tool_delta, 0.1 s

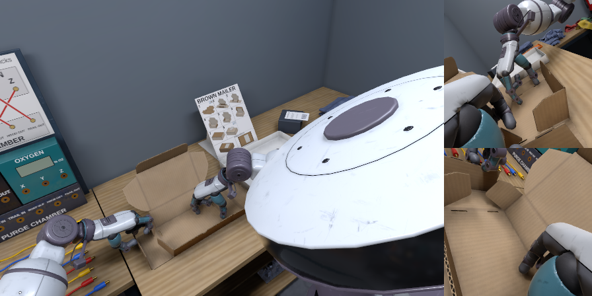R -113 786 715, 0 100 0, -96 0 26, 49, tips 22 11 153, 22 106 154, 9 54 93. L -328 743 581, 25 94 23, -73 34 -59, 13, tips 24 -38 129, 25 -87 135, 9 -54 93. Base. Camera 808, -5 57 82, 100 9 0

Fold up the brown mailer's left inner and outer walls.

R500498525501500501485t505511500i502489500m500500500 L498502509500501500510t500509504i500499501m500500500 B500500500
